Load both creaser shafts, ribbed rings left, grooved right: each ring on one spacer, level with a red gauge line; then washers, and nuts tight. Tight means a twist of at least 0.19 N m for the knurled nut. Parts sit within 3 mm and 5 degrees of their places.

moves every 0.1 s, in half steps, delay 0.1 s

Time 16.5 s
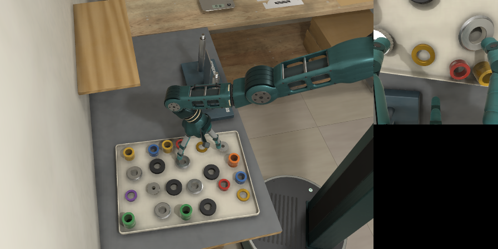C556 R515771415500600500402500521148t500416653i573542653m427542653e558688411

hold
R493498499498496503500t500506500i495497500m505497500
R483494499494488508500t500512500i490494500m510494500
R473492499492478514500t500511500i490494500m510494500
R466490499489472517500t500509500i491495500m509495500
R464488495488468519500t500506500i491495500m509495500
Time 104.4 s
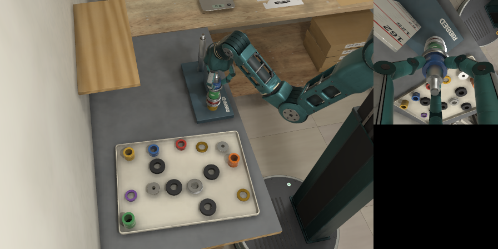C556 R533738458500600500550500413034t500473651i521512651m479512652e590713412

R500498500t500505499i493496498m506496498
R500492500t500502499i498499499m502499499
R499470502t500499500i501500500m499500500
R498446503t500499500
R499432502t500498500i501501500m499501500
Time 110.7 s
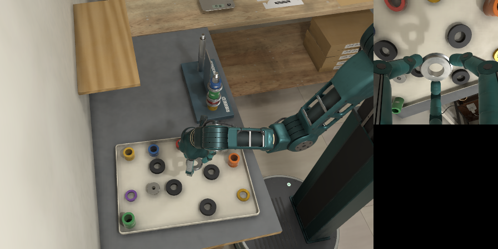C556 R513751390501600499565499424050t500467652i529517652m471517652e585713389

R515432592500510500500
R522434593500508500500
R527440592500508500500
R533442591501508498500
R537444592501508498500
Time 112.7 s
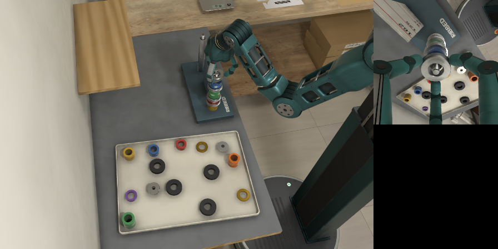C556 R533728458500600500550500413050t500467652i529517652m471517652e585711415

R500504497i491494497m509493497
R500508497i491494497m509493497
R500514497i491494497m509493497
R500522500i491494497m509493497
R500526500i491494497m509493497
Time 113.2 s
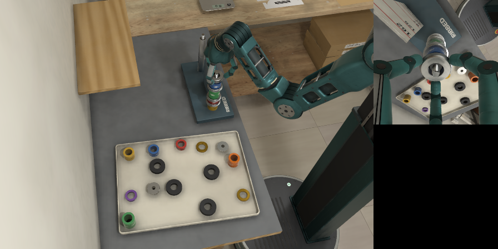C556 R532731458500600500550500413050t500467652i529517652m471517652e587712414

R501518498i491494497m509493497
Ri491494497m509493497
Ri491494497m509493497
Ri491494497m509493497
R500502500t500505499i493495498m507495498
R500500500t500502499i498498499m502498499
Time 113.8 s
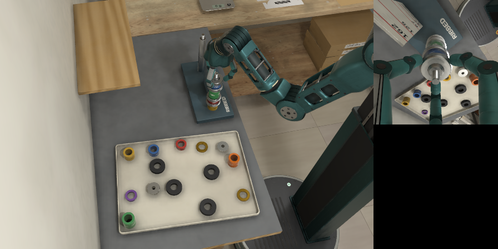C556 R533733458500600500550500413050t500467652i529517652m471517652e588712413

R500494500t500499500i501500500m499500500
R497470500t500499500i501501500m499501500
R496444499t500498500i502501500m499501500
R488438493500494500500t500497500i503502500m497502500
R474446485500488500500t500494500i505503500m495503500
R442464470501480498500
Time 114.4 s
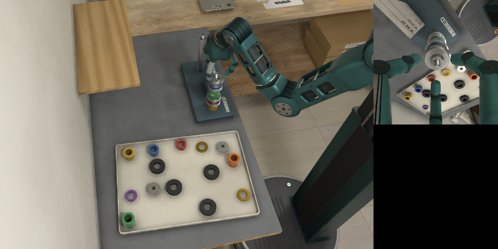C556 R531723457500600500552500415057t500463652i532518652m468518652e581708416

R412484457501472498500t500496500i503502500
R400496450501468498500m498501500
R398498449500468500500
R398496449500470500500
R398496449500472500500
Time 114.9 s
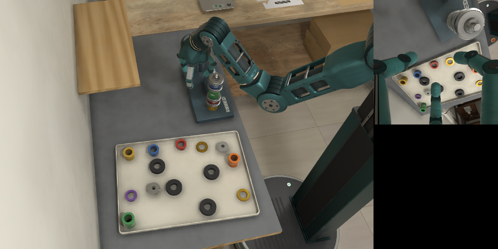C556 R507719445501600501573500431066t500458652i536521652m464521652e567700413

R399498444500474503500m500500501
R402500444500474503500
R403500440500474503500
R405498437500476503500
R409498432500478503500
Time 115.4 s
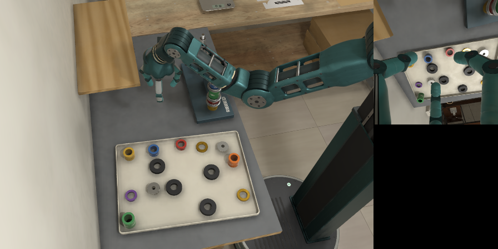C556 R480719430501600502587500451066t500458652i536521652m464521653e552687407

R411498429499478502500
R416500425498478503500
R424500421498478503500
R443500430498482503500
R462498448499486502500
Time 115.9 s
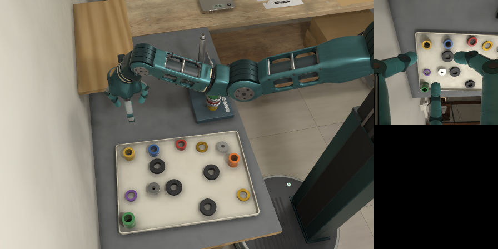C556 R459719410501600501595499470066t500458652i536521652m464521653e539667399

R481500473
hold
hold
hold
hold
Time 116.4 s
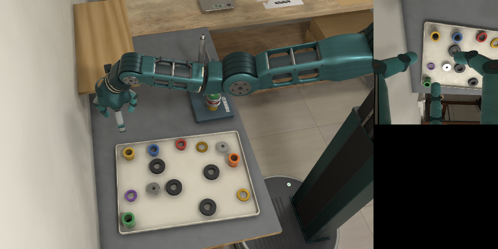C556 R455718405501600500597500474066t500458652i536521652m464521653e538663397

hold
R501502498
R501510498e503518500
R500522500e503528500
R500534500e502538501
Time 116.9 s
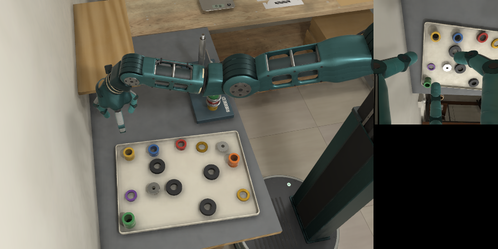C556 R455721405500600500597500474066t500458652i536521652m464521653e538666397

R497542500e502544501
R500554500e502550501
R500560500e502550501
R500556500e502548501
R500550500e500548500
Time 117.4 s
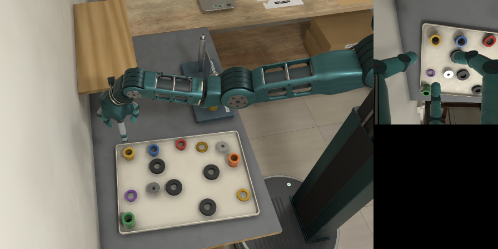C556 R455735405501600500597500474066t500458652i536521652m464521653e538678397

R499544502e500546500
R500544500e502548501
R498544499e502548501
R498544499e500548500
R500544500e500546500
